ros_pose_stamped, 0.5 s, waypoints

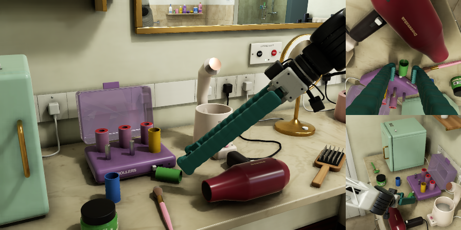R 865 307 75, 47 53 -71, -74 67 0, 45. Camera 220 652 429, 86 -39 -32, -41 -91 0
pose: {position: {x: 0.8647, y: 0.3066, z: 0.0748}, orientation: {x: -0.374, y: 0.845, z: 0.157, w: 0.349}}
gripper: {position: 0.0454}

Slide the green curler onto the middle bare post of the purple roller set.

pose: {position: {x: 0.8920, y: 0.3366, z: 0.0319}, orientation: {x: -0.371, y: 0.846, z: 0.155, w: 0.350}}
